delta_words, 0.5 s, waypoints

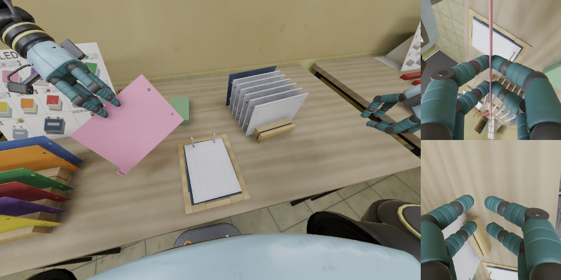R 452 277 263, -1 95 31, 2 31 -95, 12, tips 19 -27 131, 19 1 127, -19 2 127, -19 -27 131. L -232 212 252, 59 77 -26, -37 54 76, 0, tips 19 5 130, 19 -6 130, -19 -6 130, -19 5 130. Base. Camera 448, 0 80 59, 100 0 0

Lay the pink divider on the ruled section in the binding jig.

R right 0 open 1i500500500m500500500r500500500 L right 80 down 54 near 28 tipnear 18 ccw 25 tipright 20t500479487i500532477m500533476r500469478 B500500500
